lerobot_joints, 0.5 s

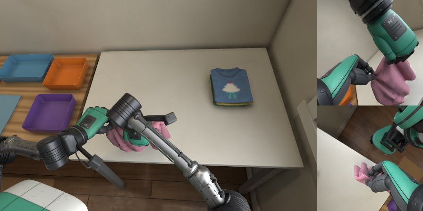R joints -15 128 78 104 120 -106 -123, 499 -218 1058, 74 -5 -67, -67 5 -74, 1, tips 19 42 123, 23 59 126, 4 57 126, -13 51 121, -28 53 109. L joints 126 15 -62 109 57 -95 65, 498 -100 1060, 36 -14 -92, -85 35 -38, 0, tips 16 -41 125, 21 -54 127, 2 -46 125, -12 -47 122, -28 -49 109. Torso joints 81. Base. Camera 201 -327 1642, 54 12 -84, 8 -99 -9
{"right_j1.pos": -15.4, "right_j2.pos": 127.8, "right_j3.pos": 78.0, "right_j4.pos": 103.6, "right_j5.pos": 119.9, "right_j6.pos": -105.5, "right_j7.pos": -123.3, "right_grip.pos": 1, "right_thumb_x.pos": 18.7, "right_thumb_y.pos": 42.2, "right_thumb_z.pos": 123.0, "right_index_x.pos": 23.2, "right_index_y.pos": 58.5, "right_index_z.pos": 126.1, "right_middle_x.pos": 4.0, "right_middle_y.pos": 57.3, "right_middle_z.pos": 125.7, "right_ring_x.pos": -12.9, "right_ring_y.pos": 50.7, "right_ring_z.pos": 121.2, "right_little_x.pos": -27.7, "right_little_y.pos": 52.6, "right_little_z.pos": 109.2, "left_j1.pos": 126.1, "left_j2.pos": 14.6, "left_j3.pos": -62.2, "left_j4.pos": 109.4, "left_j5.pos": 56.9, "left_j6.pos": -94.9, "left_j7.pos": 65.0, "left_grip.pos": 0, "left_thumb_x.pos": 15.6, "left_thumb_y.pos": -40.5, "left_thumb_z.pos": 125.2, "left_index_x.pos": 21.2, "left_index_y.pos": -54.4, "left_index_z.pos": 126.7, "left_middle_x.pos": 2.5, "left_middle_y.pos": -46.0, "left_middle_z.pos": 125.3, "left_ring_x.pos": -12.5, "left_ring_y.pos": -46.8, "left_ring_z.pos": 121.7, "left_little_x.pos": -28.0, "left_little_y.pos": -49.0, "left_little_z.pos": 108.7, "t1.pos": 81.0, "forward.pos": 0.0, "left.pos": 0.0, "turn_left.pos": 0.0}

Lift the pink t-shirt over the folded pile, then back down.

{"right_j1.pos": -15.3, "right_j2.pos": 127.9, "right_j3.pos": 78.1, "right_j4.pos": 103.6, "right_j5.pos": 120.0, "right_j6.pos": -105.5, "right_j7.pos": -123.2, "right_grip.pos": 0, "right_thumb_x.pos": 19.2, "right_thumb_y.pos": 66.4, "right_thumb_z.pos": 110.8, "right_index_x.pos": 19.7, "right_index_y.pos": 40.4, "right_index_z.pos": 118.7, "right_middle_x.pos": 4.9, "right_middle_y.pos": 48.6, "right_middle_z.pos": 121.3, "right_ring_x.pos": -12.9, "right_ring_y.pos": 50.5, "right_ring_z.pos": 121.2, "right_little_x.pos": -27.7, "right_little_y.pos": 52.5, "right_little_z.pos": 109.2, "left_j1.pos": 126.1, "left_j2.pos": 14.7, "left_j3.pos": -62.1, "left_j4.pos": 109.4, "left_j5.pos": 57.0, "left_j6.pos": -95.0, "left_j7.pos": 65.0, "left_grip.pos": 0, "left_thumb_x.pos": 19.4, "left_thumb_y.pos": -73.3, "left_thumb_z.pos": 108.9, "left_index_x.pos": 19.4, "left_index_y.pos": -33.9, "left_index_z.pos": 118.2, "left_middle_x.pos": 4.5, "left_middle_y.pos": -38.2, "left_middle_z.pos": 120.9, "left_ring_x.pos": -12.5, "left_ring_y.pos": -47.2, "left_ring_z.pos": 121.6, "left_little_x.pos": -27.9, "left_little_y.pos": -49.5, "left_little_z.pos": 109.2, "t1.pos": 81.0, "forward.pos": -16.7, "left.pos": 18.4, "turn_left.pos": 0.7}
